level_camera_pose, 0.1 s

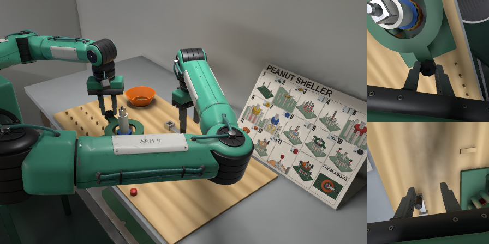R 27 592 915, 0 100 0, -76 0 -65, 45. L -244 598 987, 0 100 0, -100 0 -7, 27. Camera 723, 1 54 84, 100 -1 0
R507648479500600500424500435045 L439649497500600500400500493027

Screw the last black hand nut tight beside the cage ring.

L439649497500600499404500528024
